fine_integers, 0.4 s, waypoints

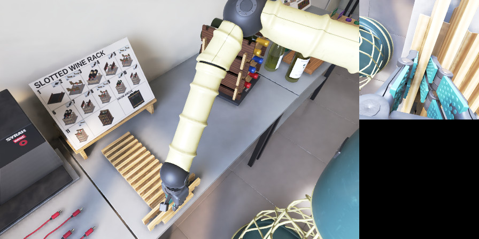R 501 270 844, 0 0 -100, 100 -4 0, 16. Base. Camera 276 491 1708, 43 -46 -77, -73 -68 0
50117,27047,84369,22689,21720,0,1575,0,0,0

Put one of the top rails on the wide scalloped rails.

50205,27116,84351,22689,21704,3,0,-3,7,-3
